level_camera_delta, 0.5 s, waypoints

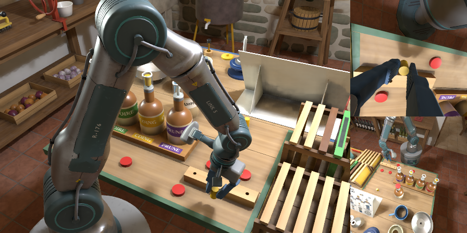R 78 758 623, -18 98 11, -82 -21 54, 20. Base. Camera 829, -3 61 79, 100 4 0

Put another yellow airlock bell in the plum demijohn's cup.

R475371580499500497494 B500500500
